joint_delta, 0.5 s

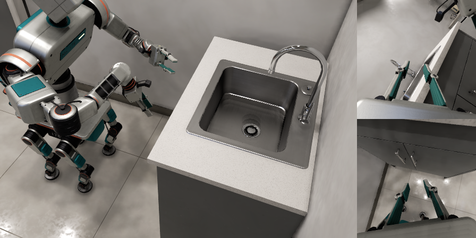R joints 113 29 -96 118 -135 86 -137, 584 -49 657, 37 21 -91, 43 -90 -3, 46. L joints 32 37 -27 130 11 -20 -30, 636 124 807, 77 -59 23, -3 -40 -92, 46. Torso joints 156. Camera 1108 -1067 1848, -23 63 -74, 93 36 2

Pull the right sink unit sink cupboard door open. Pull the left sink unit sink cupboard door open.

R427478463435422410494500 L418406572552701064769500 T499
